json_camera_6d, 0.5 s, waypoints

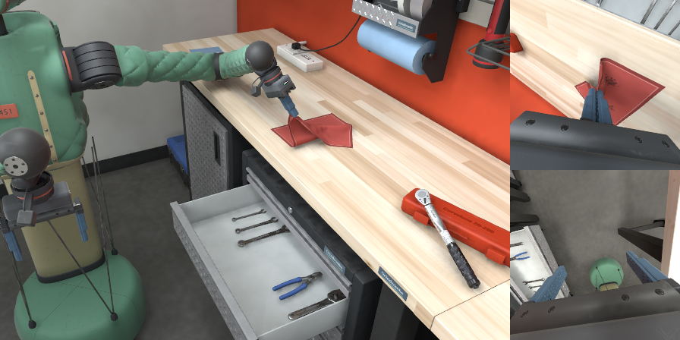R -397 144 910, -1 83 56, -89 25 -38, 110. L 121 -181 1472, 52 78 34, -45 -9 89, 2. Camera 1139, 1 -83 -56
{"right": {"position": [-0.397, 0.144, 0.910], "rotation": [0.454, 0.503, -0.736, -0.891, 0.249, -0.379], "gripper": 0.110}, "left": {"position": [0.121, -0.181, 1.472], "rotation": [-0.729, 0.614, -0.304, -0.447, -0.090, 0.890], "gripper": 0.002}}

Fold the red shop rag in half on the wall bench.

{"right": {"position": [-0.397, 0.148, 0.908], "rotation": [0.451, 0.506, -0.735, -0.892, 0.246, -0.378], "gripper": 0.110}, "left": {"position": [0.124, -0.177, 1.468], "rotation": [-0.731, 0.612, -0.303, -0.446, -0.093, 0.890], "gripper": 0.001}}
